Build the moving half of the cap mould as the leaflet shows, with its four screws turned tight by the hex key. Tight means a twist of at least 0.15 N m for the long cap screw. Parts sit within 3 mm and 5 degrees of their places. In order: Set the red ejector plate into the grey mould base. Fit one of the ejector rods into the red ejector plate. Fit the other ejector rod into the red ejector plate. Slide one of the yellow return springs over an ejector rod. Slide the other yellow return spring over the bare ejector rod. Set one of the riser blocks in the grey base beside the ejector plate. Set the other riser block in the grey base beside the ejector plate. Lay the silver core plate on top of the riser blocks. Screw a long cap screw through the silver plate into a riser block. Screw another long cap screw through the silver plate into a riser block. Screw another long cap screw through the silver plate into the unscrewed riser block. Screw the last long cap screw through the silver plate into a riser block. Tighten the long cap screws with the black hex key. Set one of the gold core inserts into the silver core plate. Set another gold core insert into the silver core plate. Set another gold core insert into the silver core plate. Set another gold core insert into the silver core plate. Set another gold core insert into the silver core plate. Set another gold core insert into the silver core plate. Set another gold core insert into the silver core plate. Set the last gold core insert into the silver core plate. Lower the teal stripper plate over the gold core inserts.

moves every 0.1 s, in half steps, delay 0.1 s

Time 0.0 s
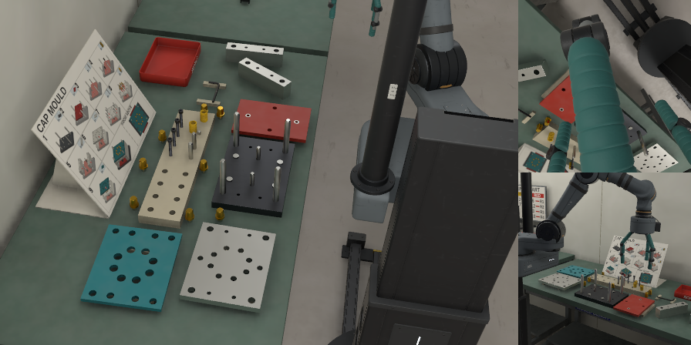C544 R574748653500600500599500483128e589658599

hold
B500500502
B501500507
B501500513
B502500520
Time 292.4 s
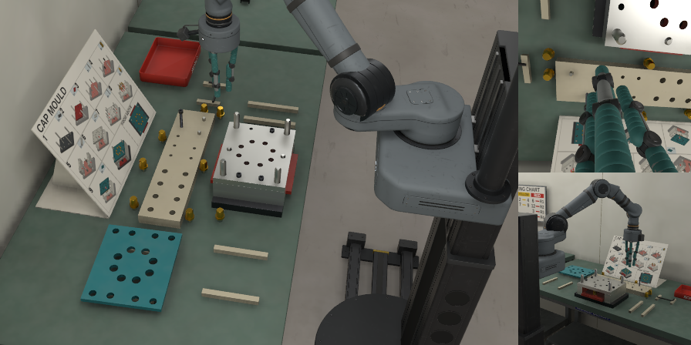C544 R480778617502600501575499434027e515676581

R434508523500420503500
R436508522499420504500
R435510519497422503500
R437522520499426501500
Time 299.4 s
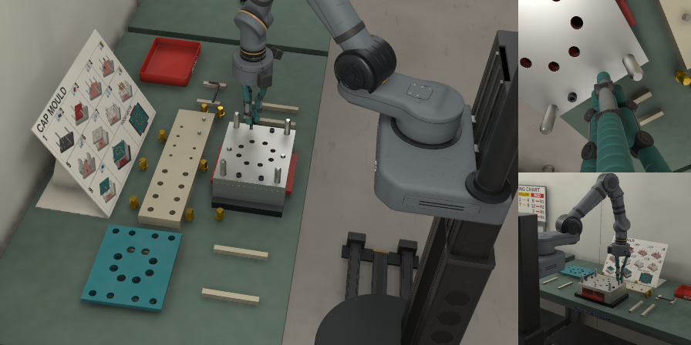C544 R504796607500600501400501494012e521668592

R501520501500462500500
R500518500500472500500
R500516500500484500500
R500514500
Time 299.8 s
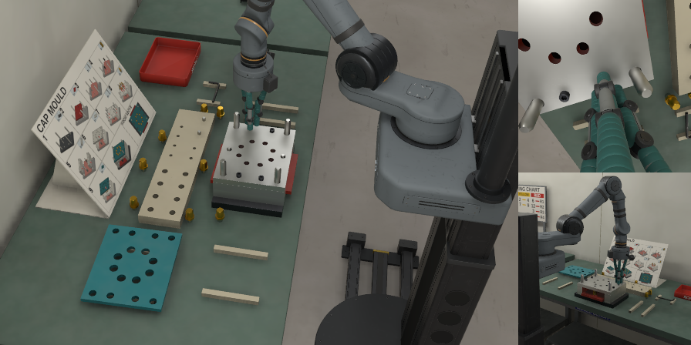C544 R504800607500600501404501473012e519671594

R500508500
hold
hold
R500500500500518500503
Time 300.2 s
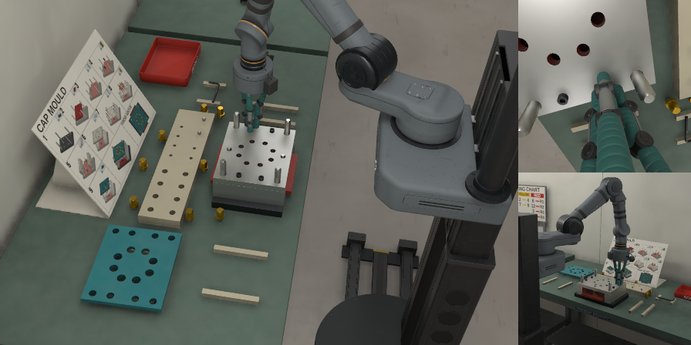C544 R504801607500600501404501472012e518672595

R500500500500540500500
R500500500501568501500
R500500500501592501500
R500500500500604500500
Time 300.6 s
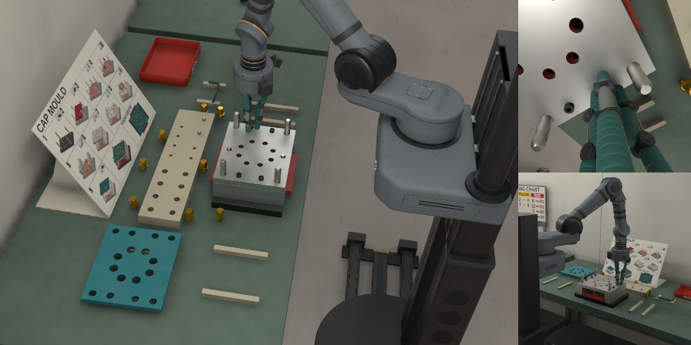C544 R504801607500600501402500519015e518672594

R500500500500604500496
R500500500501604501500
R500500500501606501500
R500500500501606501500
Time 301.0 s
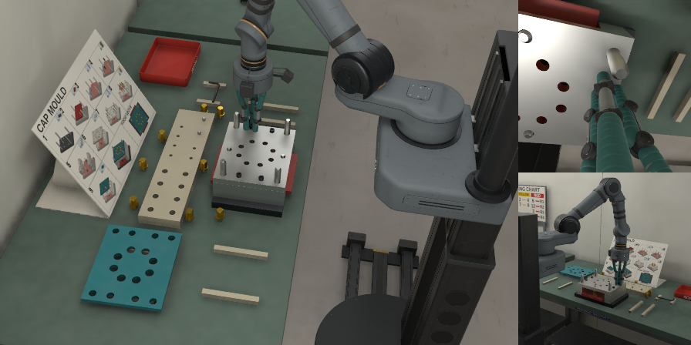C544 R504801607500600501444499583013e518673593

R500500500501604501500
R500500500500606500500
R500500500499606501500
R500500500500606503500
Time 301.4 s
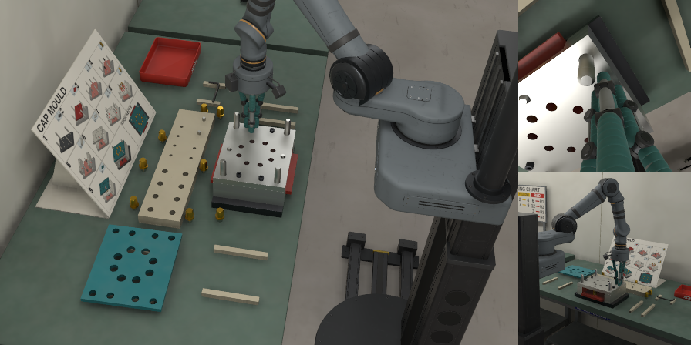C544 R504801607500600501519499598012e519673591

R500498500501604501500
R500498500501604501500e507504481
R500498500501604501500
R500498500501606501500
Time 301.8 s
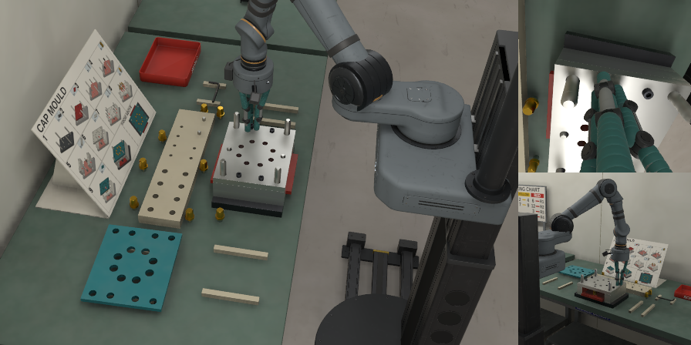C544 R504801607500600501583499556012e520674588

R500498500500606500500
R500498500500606500500
R500498500501604501500
R500498500501604501500
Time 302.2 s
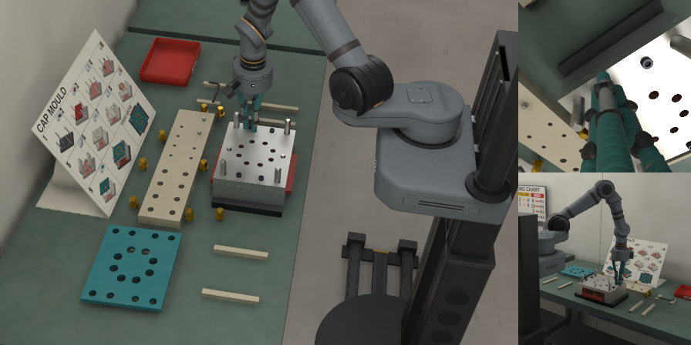C544 R504801607501600501598500480012e520676586

R500498500501604501500
R500498500501606501500
R500498500501606501500
R500498500501606501500
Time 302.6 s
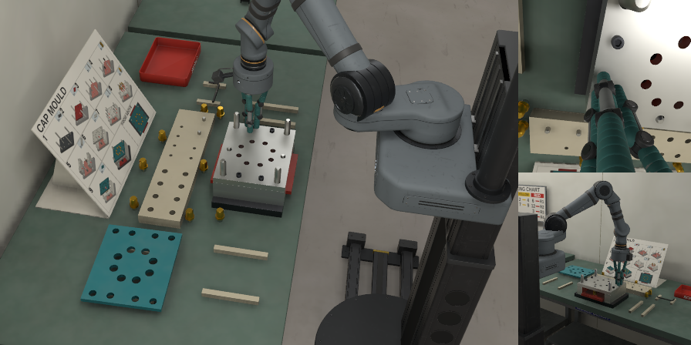C544 R504801607500600501555501416012e521677584

R500498500501604501500
R500498500500604500500
R500498500500600500500
R500498500501578501500
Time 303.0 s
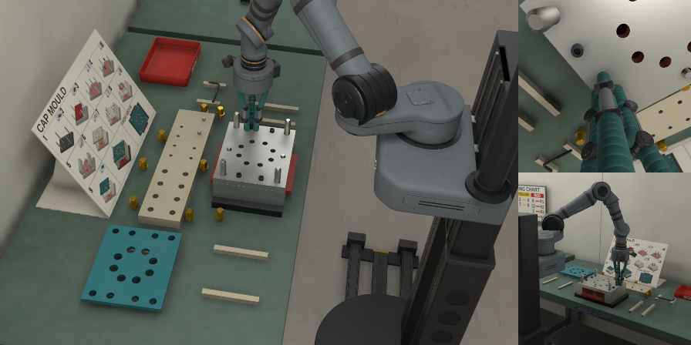C544 R504801607500600501481501402012e522678582

R500498500503550500506
R500498500500510500500
R500498500499470499500
R500500500499432499500
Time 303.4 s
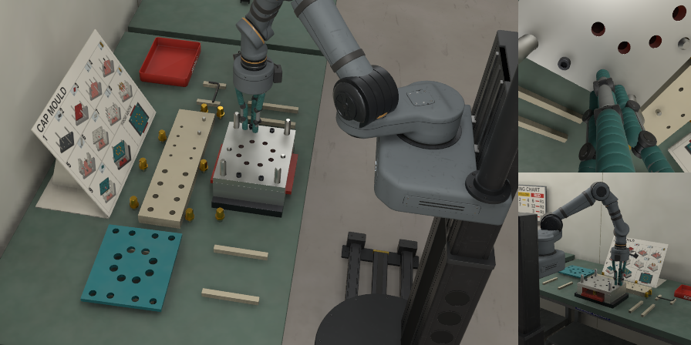C544 R504801607500600501470501405019e522678581

R500502500500408500500
R500500500500398500500
R500500500500394500500
R500500500499394499500
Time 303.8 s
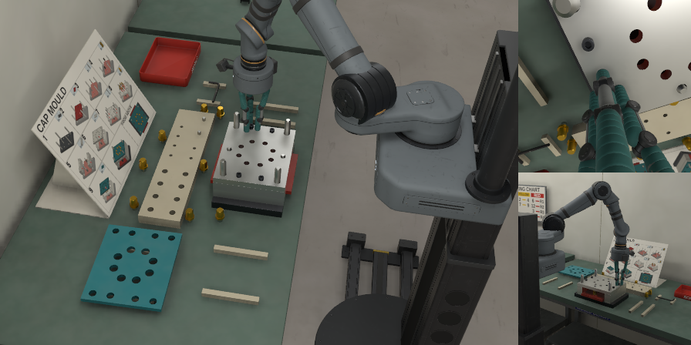C544 R504801607500600502542501409019e522677583

R500500500499394499500
R500500500499394499500
R500500500500394500500
R500500500500396500500
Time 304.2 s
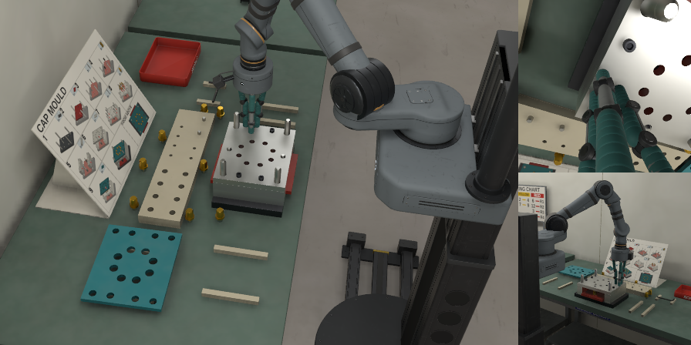C544 R504801607500600501590500456018e521676585

R500500500499396499500
R501500499499396499500
R500500500499394499500
R500500500499394499500
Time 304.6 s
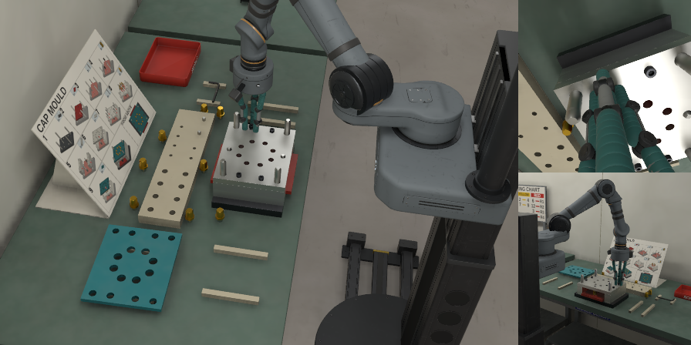C544 R504801607500600502591499542018e520674587

R500500500499396499500
R500500500499396499500
R500500500499394499500
R500500500499394499500
